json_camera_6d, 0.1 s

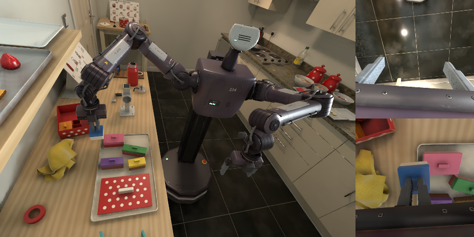R -382 43 775, -17 74 65, 94 -7 32, 9. L 249 231 712, -17 73 66, 99 11 13, 110. Base. Camera 739, 17 -73 -66
{"right": {"position": [-0.382, 0.043, 0.775], "rotation": [-0.289, -0.668, 0.685, 0.943, -0.074, 0.325], "gripper": 0.009}, "left": {"position": [0.249, 0.231, 0.712], "rotation": [-0.023, -0.671, 0.741, 0.986, 0.109, 0.129], "gripper": 0.110}, "base": [0.000, 0.000, 0.000]}

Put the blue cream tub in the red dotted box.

{"right": {"position": [-0.419, 0.018, 0.793], "rotation": [-0.320, -0.671, 0.669, 0.932, -0.094, 0.351], "gripper": 0.000}, "left": {"position": [0.250, 0.231, 0.712], "rotation": [-0.023, -0.670, 0.742, 0.985, 0.110, 0.131], "gripper": 0.110}, "base": [0.000, 0.000, 0.000]}
